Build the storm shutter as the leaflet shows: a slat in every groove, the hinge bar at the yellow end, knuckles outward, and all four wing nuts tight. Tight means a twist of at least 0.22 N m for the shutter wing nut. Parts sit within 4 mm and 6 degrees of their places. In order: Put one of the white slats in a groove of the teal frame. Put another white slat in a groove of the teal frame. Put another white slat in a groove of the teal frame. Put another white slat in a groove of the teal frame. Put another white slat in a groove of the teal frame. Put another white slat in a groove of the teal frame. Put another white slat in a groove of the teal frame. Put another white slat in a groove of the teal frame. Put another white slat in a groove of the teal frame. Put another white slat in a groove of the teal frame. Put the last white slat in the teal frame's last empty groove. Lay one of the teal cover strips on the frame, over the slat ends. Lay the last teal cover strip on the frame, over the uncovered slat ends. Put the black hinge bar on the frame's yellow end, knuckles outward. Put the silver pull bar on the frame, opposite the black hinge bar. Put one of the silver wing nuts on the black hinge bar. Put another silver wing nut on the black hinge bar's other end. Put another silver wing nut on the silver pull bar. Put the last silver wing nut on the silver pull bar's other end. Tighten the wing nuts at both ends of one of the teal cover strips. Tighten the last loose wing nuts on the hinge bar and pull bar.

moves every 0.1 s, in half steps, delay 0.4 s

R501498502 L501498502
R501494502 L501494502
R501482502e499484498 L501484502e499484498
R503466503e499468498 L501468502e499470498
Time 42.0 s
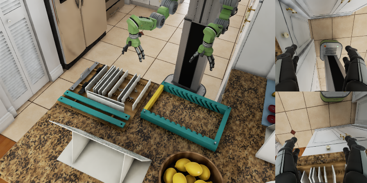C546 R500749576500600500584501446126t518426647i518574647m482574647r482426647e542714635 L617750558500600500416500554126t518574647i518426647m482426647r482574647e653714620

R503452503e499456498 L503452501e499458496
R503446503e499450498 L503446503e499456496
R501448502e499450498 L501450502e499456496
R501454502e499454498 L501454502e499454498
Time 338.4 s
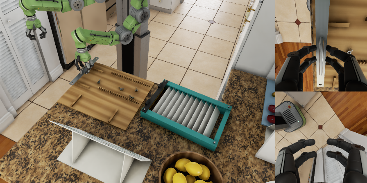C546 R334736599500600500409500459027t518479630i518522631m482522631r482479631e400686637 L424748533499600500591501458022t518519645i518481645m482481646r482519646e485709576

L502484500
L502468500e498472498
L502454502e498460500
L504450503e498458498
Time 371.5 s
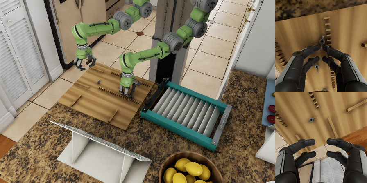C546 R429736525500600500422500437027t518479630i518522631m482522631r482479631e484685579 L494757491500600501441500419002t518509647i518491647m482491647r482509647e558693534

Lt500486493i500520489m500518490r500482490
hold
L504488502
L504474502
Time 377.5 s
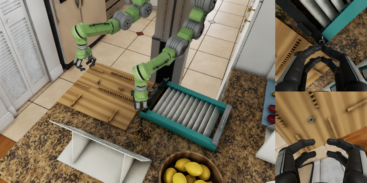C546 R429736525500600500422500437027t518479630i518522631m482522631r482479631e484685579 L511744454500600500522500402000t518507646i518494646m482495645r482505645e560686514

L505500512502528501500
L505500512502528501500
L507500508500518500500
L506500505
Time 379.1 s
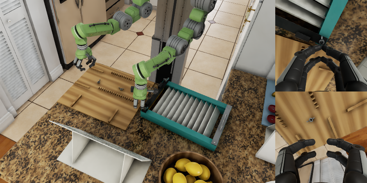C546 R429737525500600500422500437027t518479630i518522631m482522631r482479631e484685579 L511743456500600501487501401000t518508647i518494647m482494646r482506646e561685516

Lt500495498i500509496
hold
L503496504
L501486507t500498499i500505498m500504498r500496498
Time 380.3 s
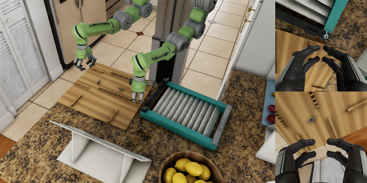C546 R429736525500600500422500437027t518479630i518522631m482522631r482479631e484685579 L508735462499600500486500401009t518513647i518488646m482488646r482512646e560683519

L432500596502508501500
L441502587501508503500e471494531
L449506575501508503500
L464522556
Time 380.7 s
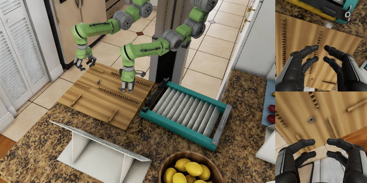C546 R429736525500600500422500437027t518479630i518522631m482522631r482479631e484685579 L491735484500600500479500402014t518515647i518485647m482485647r482514647e553685530

L475534537500504500500
L488546519
L497550505501500503500
L502540501
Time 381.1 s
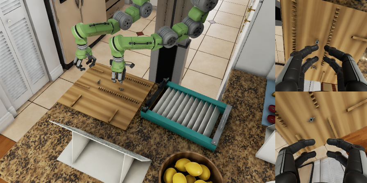C546 R429736525500600500422500437027t518479630i518522631m482522631r482479631e484685579 L480736500500600501474501403014t518515647i518485646m482485647r482514647e548684535

L504526500
L504512500
hold
hold
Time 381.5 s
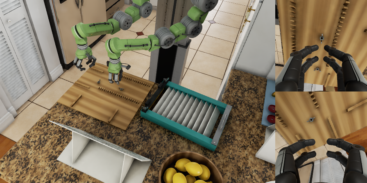C546 R429736525500600500422500437027t518479630i518522631m482522631r482479631e484685579 L476746505501600501473501404014t518515647i518485647m482485647r482514647e546688537

L504510502498506499500
L504520504498512499500
L504524504499512502500
L505524503499510502500
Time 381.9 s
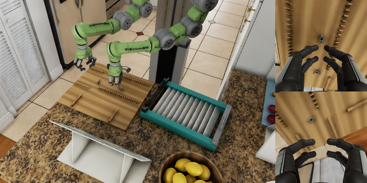C546 R429736525500600500422500437027t518479630i518522631m482522631r482479631e484685579 L476750505500600501473501404014t518515647i518485647m482485647r482514647e547689537

L504520502
L504516502
L503508499
hold
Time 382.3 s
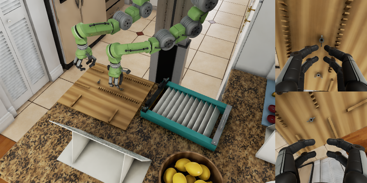C546 R429736525500600500422500437027t518479630i518522631m482522631r482479631e484685579 L476753506500600500467500406014t518515647i518485646m482485647r482514647e547691537

hold
Lt500496500i500503500m500503500r500497500
Lt500494500i500505500m500505500r500495500
Lt500494500m500505500r500495500
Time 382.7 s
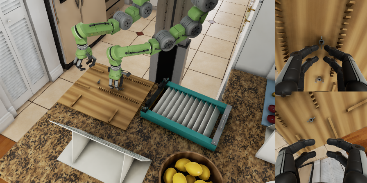C546 R429736525500600500422500437027t518479630i518522631m482522631r482479631e484685579 L476757506500600500465500406014t518515647i518485647m482485647r482514647e547692538

Lt500494500i500505500m500505500r500494500
Lt500494500i500505500m500505500r500495500
Lt500498500i500505500m500505500r500495500
Lt500496498i500505498m500504498r500496498
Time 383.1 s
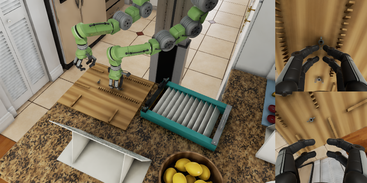C546 R429736525500600500422500437027t518479630i518522631m482522631r482479631e484685579 L476757506500600500465500406005t518510647i518489647m482489647r482511647e547692537

Lt500491495i500513493m500511494r500489494
L504500502t500486492i500519489m500517490r500482489
Lt500486492i500520489m500518490r500482490
L502496501t500486493i500520490
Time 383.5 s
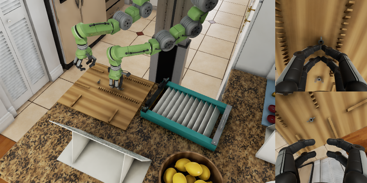C546 R429736525500600500422500437027t518479630i518522631m482522631r482479631e484685579 L476757506500600500465500406000t518507648i518491648m482493647r482507647e547692537

L502486501
L504476502
L504466502
L503460499
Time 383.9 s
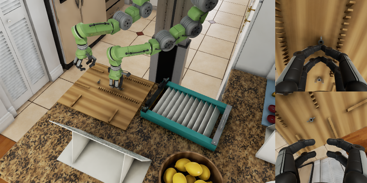C546 R429736525500600500422500437027t518479630i518522631m482522631r482479631e484685579 L476757506500600500465500406000t518506646i518492646m482494645r482505645e547692537

L502466501
L502476501
hold
L504496502
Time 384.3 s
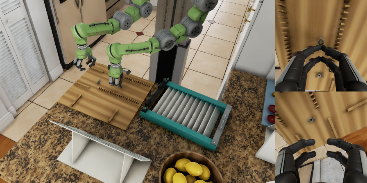C546 R429736525500600500422500437027t518479630i518522631m482522631r482479631e484685579 L476752506499600500465500406000t518506646i518492646m482494645r482505645e547691538

hold
hold
L504482502
L504464502
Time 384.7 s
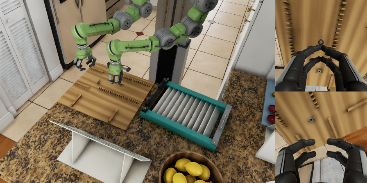C546 R429736525500600500422500437027t518479630i518522631m482522631r482479631e484685579 L476748506500600500465500406000t518506646i518492646m482494645r482505645e547689537

L507448499500498500500
L516440495500496500500
L537450485500490500500
L562468475500482500500
L586482462501474498500
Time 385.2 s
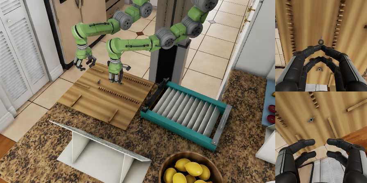C546 R429736525500600500422500437027t518479630i518522631m482522631r482479631e484685579 L476744506500600500465500406000t518506646i518492646m482494645r482505645e547688538

L604490453501470498500
L613498449501466498500
L614500449501464498500
L618500451499464497500
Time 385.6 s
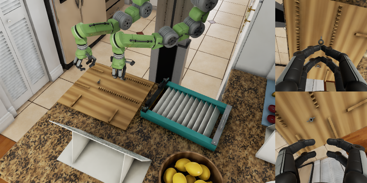C546 R429736525500600500422500437027t518479630i518522631m482522631r482479631e484685579 L483734503499600500472499404000t518506646i518492646m482494645r482505645e552686537

L621500450499466497500
L621500455501466498500e558500509
L622500460501466498500
L626502462499466497500
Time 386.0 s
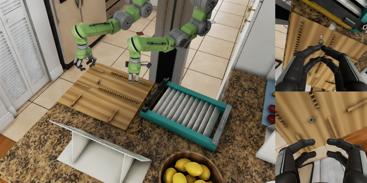C546 R429736525500600500422500437027t518479630i518522631m482522631r482479631e484685579 L506733492499600500496500400000t518506646i518492646m482494645r482505645e566689537

L630504462499464497500
L631504460501464498500
L627504460501464498500
L625502459500464496500
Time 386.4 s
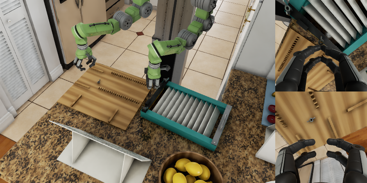C546 R429736525500600500422500437027t518479630i518522631m482522631r482479631e484685579 L531733482498600500521500402000t518506646i518492646m482494645r482505645e580691540

L623500463500466496500
L617500471501468498500
L612504477500468500500
L616502482499468497500
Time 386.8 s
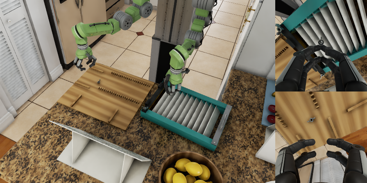C546 R429736525500600500422500437027t518479630i518522631m482522631r482479631e483685579 L558734474498600500546501411000t518506646i518492646m482494645r482505645e588692542

L626498484499466497500
L626498484499464497500e527492482
L621500482499464497500
L614502481499466497500
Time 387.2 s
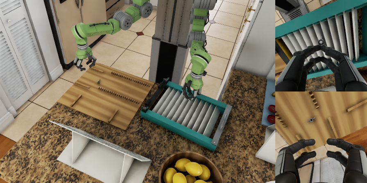C546 R429736525500600500422500437027t518479630i518522631m482522631r482479631e483685579 L583734467498600500566501425000t518506646i518492646m482494645r482505645e593692540

L607502482501470498500
L595500484501476498500
L577502489498480499500
L553514493498486499500
